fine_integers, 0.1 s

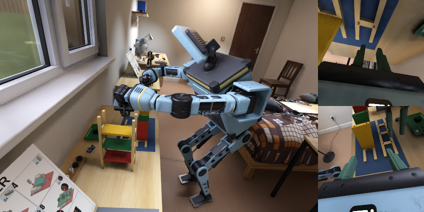R 496 -157 119, 26 82 -51, 95 -30 0, 76. L 619 -86 78, -15 -46 -87, 95 -30 0, 29. Base. Camera 749 785 581, -33 -84 -44, -94 32 10
49568,-15701,11851,-18699,-13684,-10671,7559,61932,-8648,7835,22476,16427,-5841,2857,0,0,0

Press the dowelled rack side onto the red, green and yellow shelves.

49559,-15687,11853,-18697,-13683,-10672,7559,61955,-8916,7677,22410,16370,-5890,2857,-4,-6,-1
